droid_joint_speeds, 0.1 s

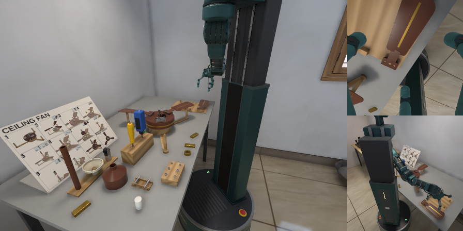R joints 130 49 54 46 -95 103, -205 -481 901, 8 -8 -99, -69 71 -11, 123, tips 0 -70 153, 60 35 152, -61 35 153. Torso joints 660. Base. Camera 557 651 1249, -34 -85 -41, -92 38 -3

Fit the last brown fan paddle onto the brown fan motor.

[0.00, -0.02, -0.04, 0.00, 0.04, -0.05, 0.16, 0.000, 0.000, 0.000, 0.000, 0.000, 0.000, 0.000, 0.000, 0.000, -0.089, 0.000, 0.000, 0.00]
